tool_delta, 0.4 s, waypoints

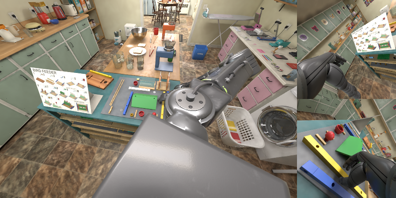R 117 634 455, 3 98 17, -99 0 17, 26, tips 12 20 104, 20 59 105, 6 59 105, -9 34 55, -18 33 50. L -502 361 16, -18 97 18, 68 26 -68, 81, tips 13 10 103, 18 -89 104, 3 -90 105, -11 -90 102, -24 -88 86. Base. Head -60 52. Camera 673, 0 79 61, 100 0 0

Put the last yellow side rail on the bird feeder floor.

R506501520500500500501t500500500i500500500m500500500r500500500l500500500 B500500500 E500500
